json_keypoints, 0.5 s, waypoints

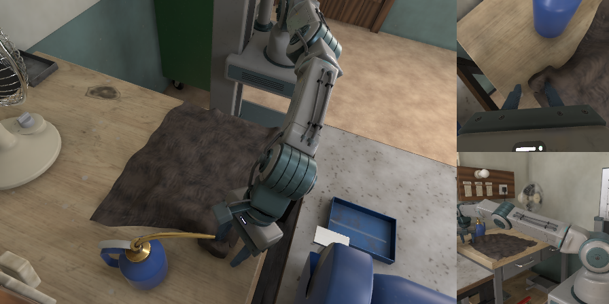R 133 -778 21, -23 -32 -92, -81 59 0, 48. Camera 162 -979 590, -16 59 -79, 93 36 8
{"arm": {"points": [160.2, -740.2, 131.1, 160.7, -798.5, 20.8, 105.3, -758.4, 20.5]}}

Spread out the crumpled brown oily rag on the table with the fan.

{"arm": {"points": [159.6, -740.6, 120.7, 155.8, -795.9, 10.4, 109.3, -762.3, 10.1]}}
